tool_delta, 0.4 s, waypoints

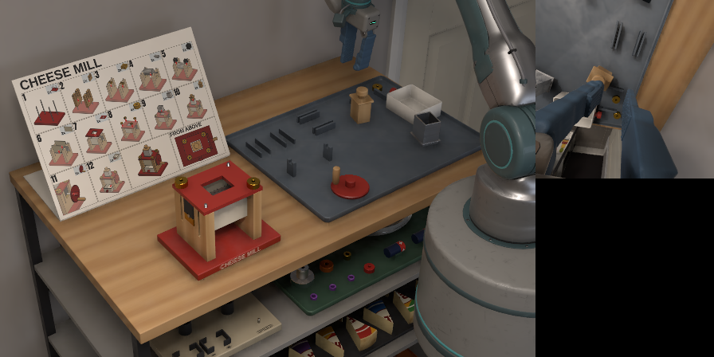R 199 1014 1874, -6 100 7, -60 -9 79, 34. Base. Camera 1165, 0 59 81, 100 -1 0

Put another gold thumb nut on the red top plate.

R423519545500499502500 B500500500
